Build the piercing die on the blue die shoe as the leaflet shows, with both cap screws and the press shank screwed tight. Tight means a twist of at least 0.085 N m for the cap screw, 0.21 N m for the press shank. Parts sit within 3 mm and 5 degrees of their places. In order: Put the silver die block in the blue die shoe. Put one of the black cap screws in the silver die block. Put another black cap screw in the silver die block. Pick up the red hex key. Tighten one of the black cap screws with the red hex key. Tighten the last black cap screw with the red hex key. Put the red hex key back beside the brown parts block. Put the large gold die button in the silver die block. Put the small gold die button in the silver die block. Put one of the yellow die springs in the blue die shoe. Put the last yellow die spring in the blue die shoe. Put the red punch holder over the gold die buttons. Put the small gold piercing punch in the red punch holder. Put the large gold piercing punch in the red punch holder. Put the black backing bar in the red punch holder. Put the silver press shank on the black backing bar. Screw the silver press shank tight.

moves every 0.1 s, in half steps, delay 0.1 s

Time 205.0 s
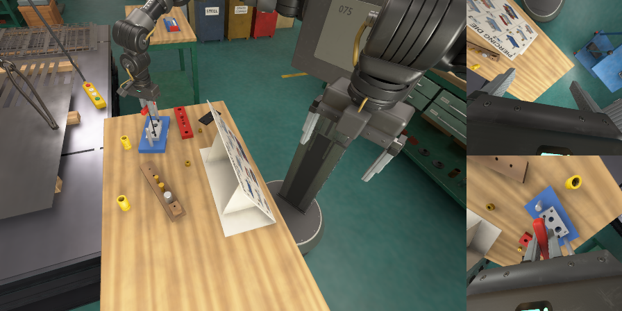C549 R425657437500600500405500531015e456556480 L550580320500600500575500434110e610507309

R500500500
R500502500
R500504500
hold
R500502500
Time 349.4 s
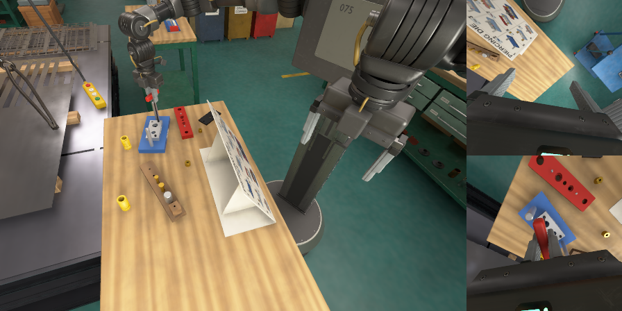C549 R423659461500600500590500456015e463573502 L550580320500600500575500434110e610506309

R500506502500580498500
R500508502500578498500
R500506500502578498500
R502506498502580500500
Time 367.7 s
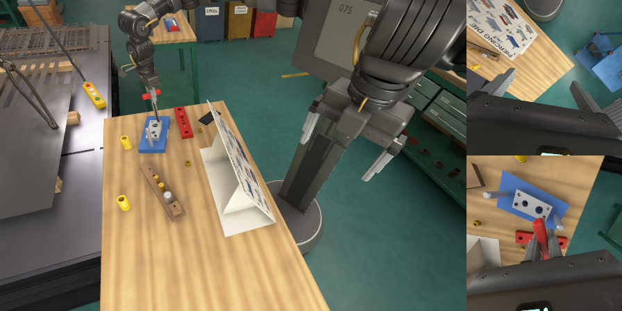C549 R423658461501600500426500568015e461565501 L550580320500600500575500434110e610507309

R500500500500426500500
R502500500500468500500
hold
hold
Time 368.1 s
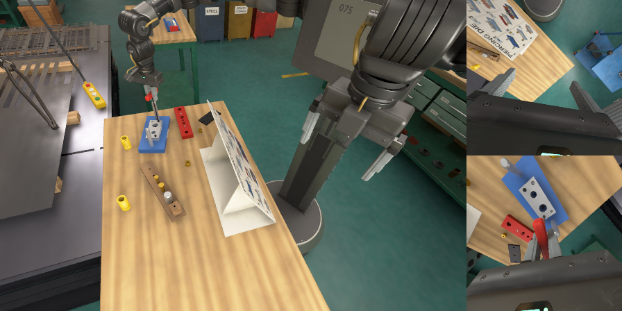C549 R423658461501600500405501531015e461565501 L550580320500600500575500434110e610507309

R500498500500500500500
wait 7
R500500500
R500502500
hold
R502502500
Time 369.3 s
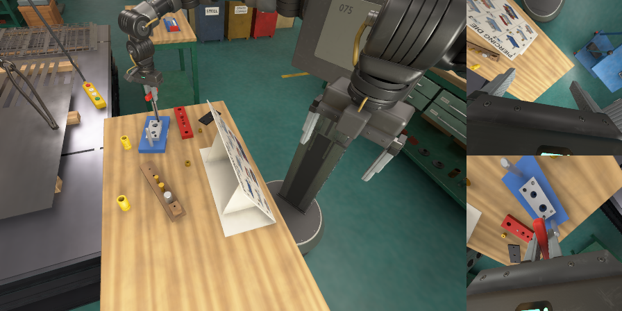C549 R423658461501600500405501531015e461565501 L550580320500600500575500434110e610507309

R502502500
R502504500
hold
R500502500
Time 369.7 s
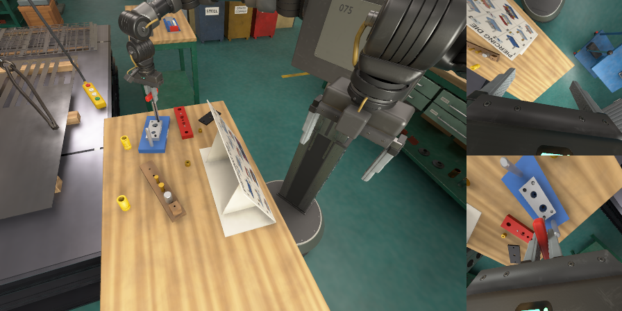C549 R423658461501600500405501531015e461565501 L550580320500600500575500434110e610507309

R500502500
R500504500
R500504500
R500504500
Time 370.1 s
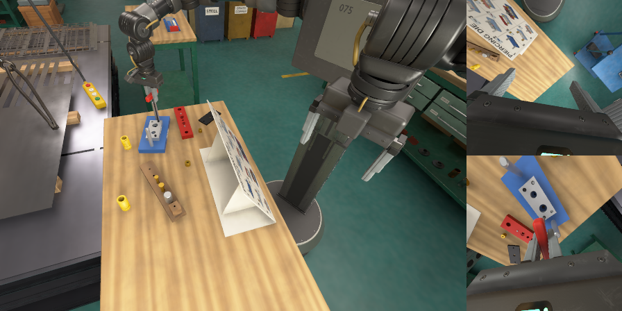C549 R423659461501600500405501531015e461565501 L550580320500600500575500434110e610507309

hold
R502504500
R502506500
R498500500
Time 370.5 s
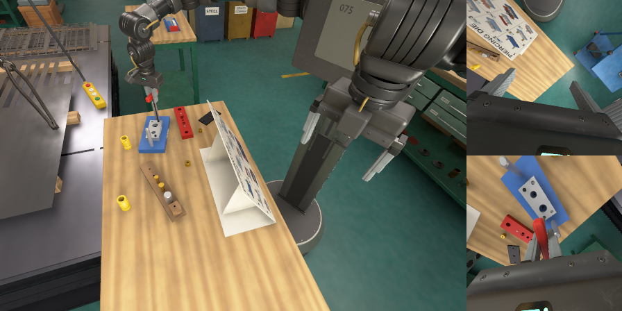C549 R423659461500600500405500531015e461565500 L550580320500600500575500434110e610507309

R498500500
hold
hold
hold
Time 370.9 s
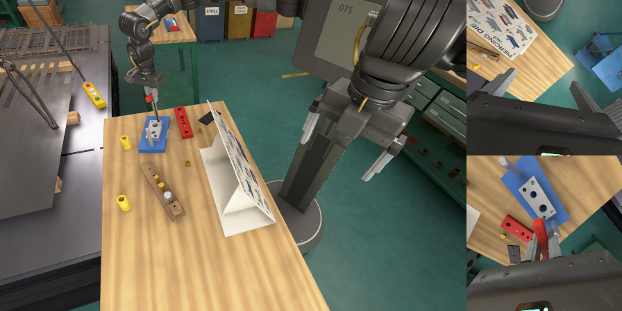C549 R423659461501600500405501531015e461565500 L550580320500600500575500434110e610507309

hold
R502500500
hold
hold
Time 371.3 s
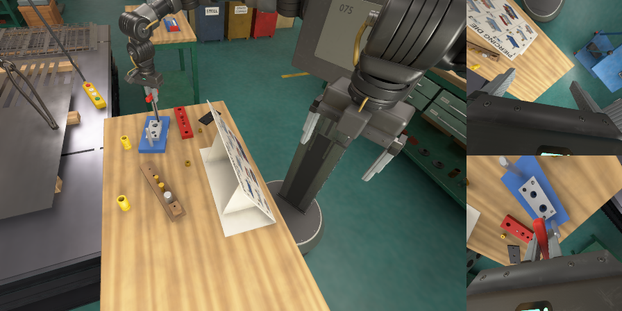C549 R423659461501600500405501531015e461565500 L550580320500600500575500434110e610507309

hold
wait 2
R502502500500512500500
R502504500500532500500
R502504500500546500500
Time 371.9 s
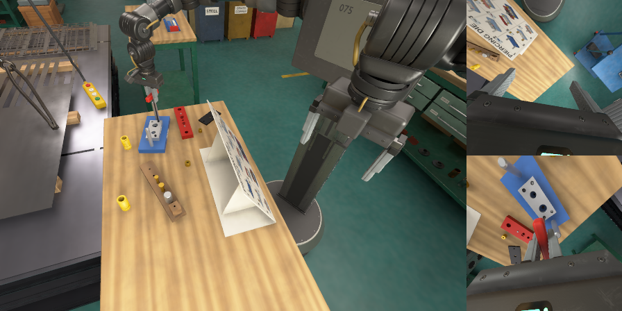C549 R423659461500600500407500535015e461565501 L550580320500600500575500434110e610507309

R502506500500550500500
R498506500500550498500
R498506500500550498500
R498506500500552498500
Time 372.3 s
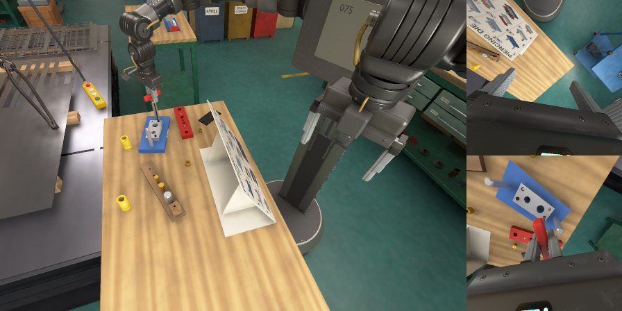C549 R423659461500600500423500564015e461566501 L550580320500600500575500434110e610507309

R500506500500552500500
R500506500500552500500
R500506500500550500500
R500506500500550500500
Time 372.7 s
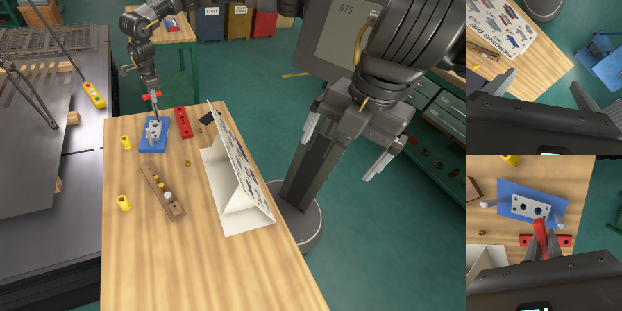C549 R423659461500600500449500586015e462567501 L550580320500600500575500434110e610507309

R500506500500552500500
R502506500500552500500
R502506500500552500500
R498506500500552498500
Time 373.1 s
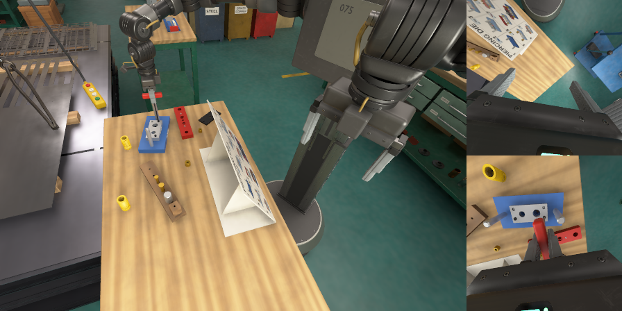C549 R423659461500600500480500598015e462568501 L550580320500600500575500434110e610507309

R498506500500550498500
R498506500500550498500
R500506500500550500500
R500506500500552500500
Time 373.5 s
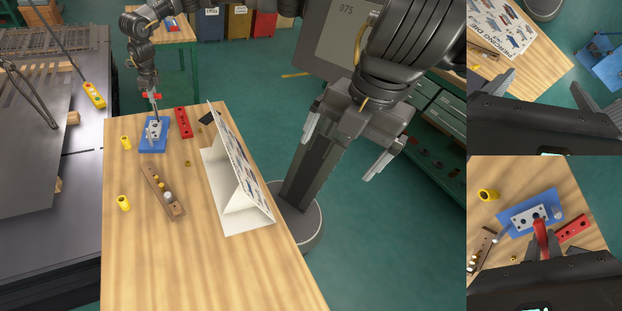C549 R423659461500600500514500599015e462568501 L550580320500600500575500434110e610507309

R500506500500550500500
R502506500500552500500
R502506500500552500500
R502506500500550500500
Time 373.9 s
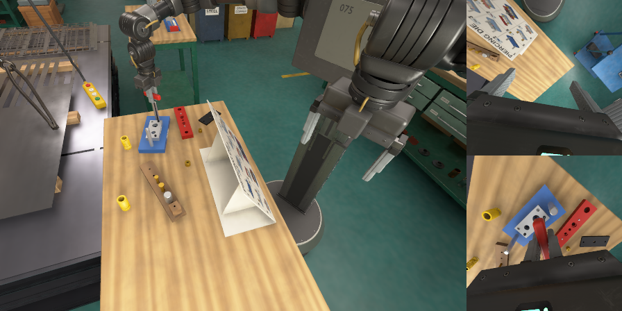C549 R423659461500600500546500589015e462569501 L550580320500600500575500434110e610507309

R500506500500550498500
R500506500500552498500
R500506500500552498500
R498506500500552498500
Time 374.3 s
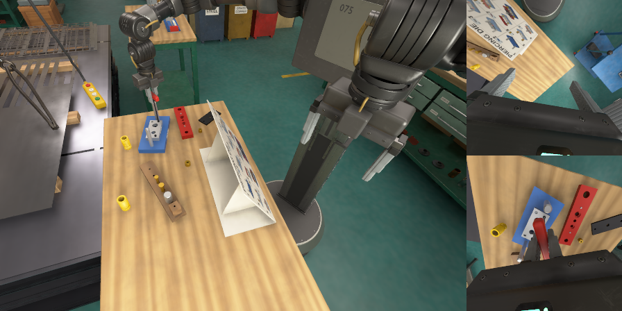C549 R423659461500600500573500568015e462570501 L550580320500600500575500434110e610507309

R498506500500550498500
R502506500500552500500
R502506500500550500500
R502506500500550500500
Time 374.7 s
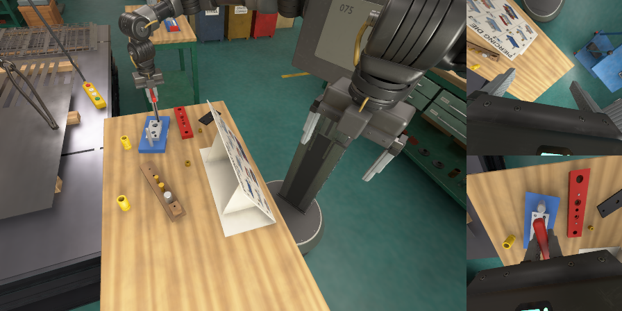C549 R423659461500600500591500540015e462570501 L550580320500600500575500434110e610507309

R500506500500552498500
R500508500500552498500
R500506500500550498500
R502506500500550500500
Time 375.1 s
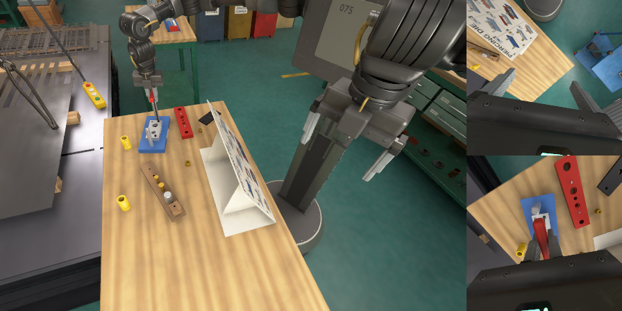C549 R423659461500600500600500508015e463571502 L550580320500600500575500434110e610507309

R502506500500550500500
R500508500500552498500
R500506500500552498500
R500506500500552498500
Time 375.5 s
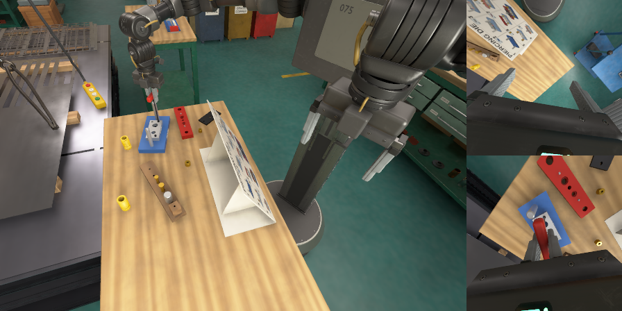C549 R423659461500600500597500474015e463572502 L550580320500600500575500434110e610507309

R502506500500550500500
R500508500500550498500
R502506500500550500500
R500506500500552498500
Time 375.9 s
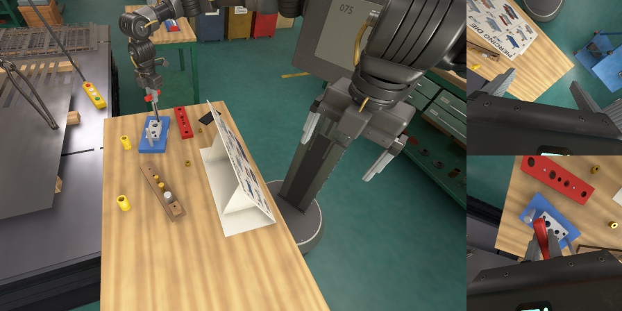C549 R423659461500600500583500444015e463573502 L550580320500600500575500434110e610507309

R500506500500552498500
R500506500500552498500
R502508500500550500500
R502506500500550500500
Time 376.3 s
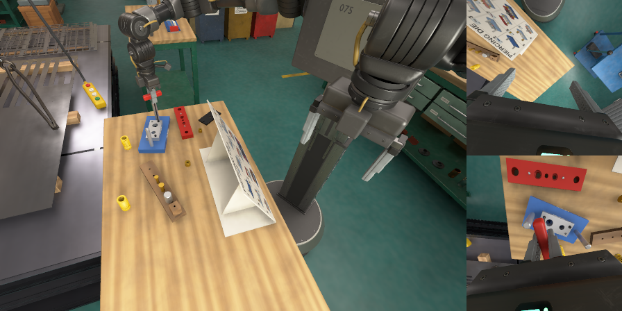C549 R423659461500600500559500420015e463573502 L550580320500600500575500434110e610507309

R500506500500552498500
R500506500500552498500
R500506500500552498500
R502508500500552500500
